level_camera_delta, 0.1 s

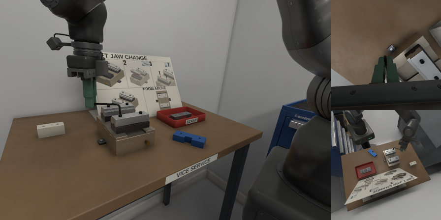R -193 133 429, -1 100 -1, 3 1 100, 4. Camera 265, 2 31 95, 100 -7 0

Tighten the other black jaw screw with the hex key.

R503502518500523499496
